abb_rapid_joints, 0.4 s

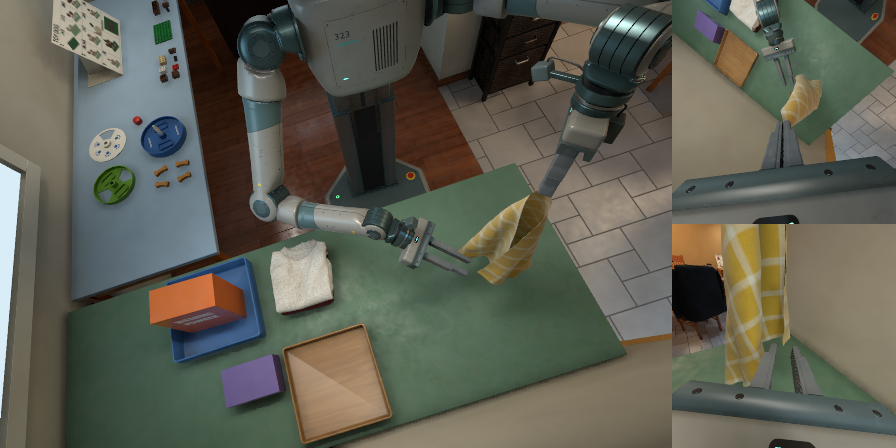R joints 30 22 -58 105 21 -32 17, 621 104 239, 58 74 -34, 79 -61 0, 26. L joints 99 44 -67 107 96 -100 -66, 604 206 603, 25 -17 -95, -71 63 -30, 2. Torso joints 898. Base. Camera 843 -139 1244, -40 -6 -91, 23 96 -16
T_ROB_R: MoveAbsJ [29.8,21.6,-58.1,104.8,21.0,-32.1,16.5], vmax, fine, tool0;
T_ROB_R: g_MoveTo 26.2;
T_ROB_L: MoveAbsJ [99.4,44.1,-67.4,107.1,96.3,-100.3,-66.5], vmax, fine, tool0;
T_ROB_L: g_MoveTo 1.6;
Set_torso [898.1];
Set_base [0.0,0.0,0.0];

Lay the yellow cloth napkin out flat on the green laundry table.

T_ROB_R: MoveAbsJ [32.3,17.6,-58.8,99.5,21.5,-31.6,15.9], vmax, fine, tool0;
T_ROB_R: g_MoveTo 25.2;
T_ROB_L: g_MoveTo 4.0;
Set_base [-0.1,-0.2,0.0];
